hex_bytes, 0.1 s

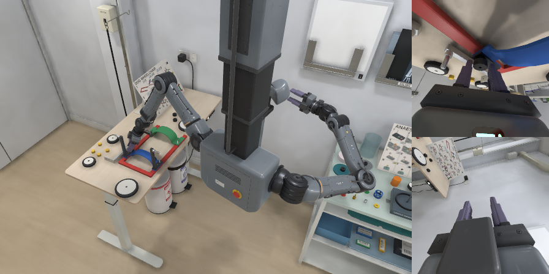R 447 893 1354, -71 -6 70, 6 -100 -3, 44. L -479 1291 1380, -49 87 -8, 15 0 -99, 37. Base. Camera 2228, 0 66 75, 100 1 0

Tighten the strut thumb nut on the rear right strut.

8008008008008008008707FD8068026F28056259AA800800800
